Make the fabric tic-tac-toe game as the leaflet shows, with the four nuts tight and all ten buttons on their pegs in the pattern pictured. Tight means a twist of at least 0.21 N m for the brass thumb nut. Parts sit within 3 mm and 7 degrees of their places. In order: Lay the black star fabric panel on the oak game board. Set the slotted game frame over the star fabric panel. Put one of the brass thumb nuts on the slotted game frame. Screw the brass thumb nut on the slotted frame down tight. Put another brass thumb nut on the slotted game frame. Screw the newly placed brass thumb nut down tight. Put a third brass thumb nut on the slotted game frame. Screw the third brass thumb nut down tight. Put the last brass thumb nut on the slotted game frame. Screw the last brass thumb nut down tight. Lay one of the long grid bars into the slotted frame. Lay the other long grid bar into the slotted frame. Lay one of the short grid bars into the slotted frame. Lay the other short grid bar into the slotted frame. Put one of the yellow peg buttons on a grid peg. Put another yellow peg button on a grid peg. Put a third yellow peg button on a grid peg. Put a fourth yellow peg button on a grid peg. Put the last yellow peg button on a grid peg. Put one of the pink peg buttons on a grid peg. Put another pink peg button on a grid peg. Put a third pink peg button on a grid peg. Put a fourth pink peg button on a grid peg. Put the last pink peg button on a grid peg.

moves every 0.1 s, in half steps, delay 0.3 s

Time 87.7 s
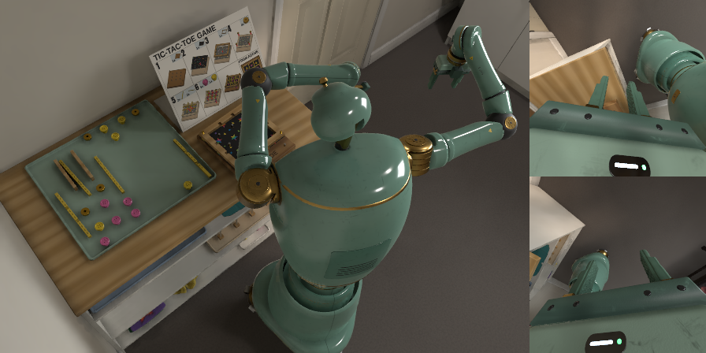C558 R670800535500600501600500508075e695779478 L575818509500600500511500401033e504757492

B496526500
R495494495500500500500 B495541500
B493551500
R496498500 B492557500
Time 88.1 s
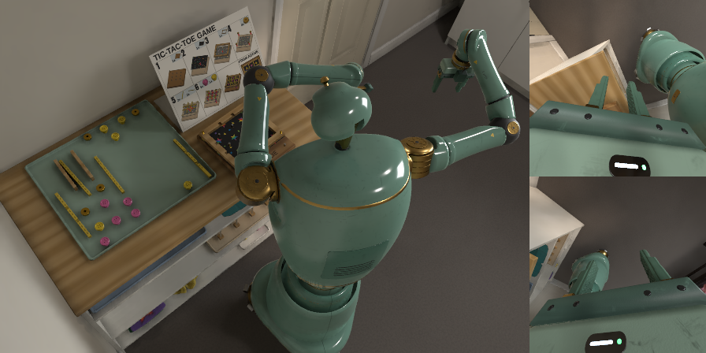C558 R670801532500600500600500506075e696779473 L575818508499600500509500400033e505757493

B492558500
B493555500
B494547500
B495536500
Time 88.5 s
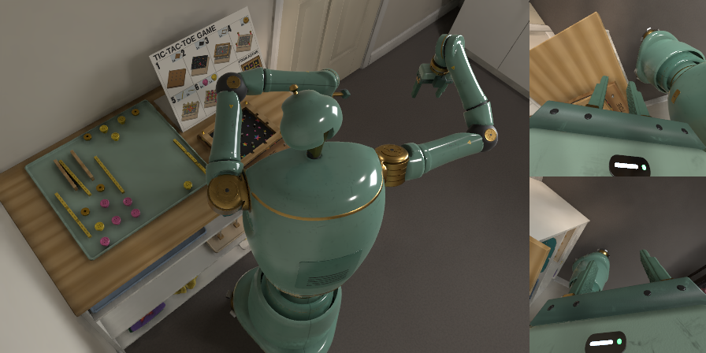C558 R649800524500600500600500506075e677779466 L554818500500600500509500400033e487757486

B497520500
hold
hold
hold
